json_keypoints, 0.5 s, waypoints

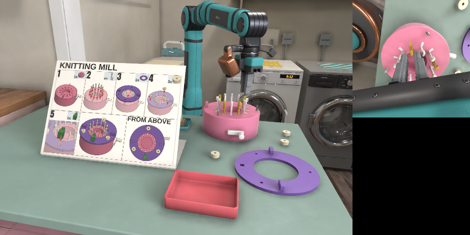R 523 261 154, 0 0 -100, 85 52 0, 14. Camera 1497 212 399, -92 -20 -35, -21 98 1
{"arm": {"points": [523.4, 260.5, 273.9, 508.6, 251.8, 153.9, 538.0, 269.6, 153.9]}}

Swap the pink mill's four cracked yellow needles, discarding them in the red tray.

{"arm": {"points": [523.1, 260.5, 247.6, 508.3, 251.8, 127.6, 537.6, 269.7, 127.6]}}
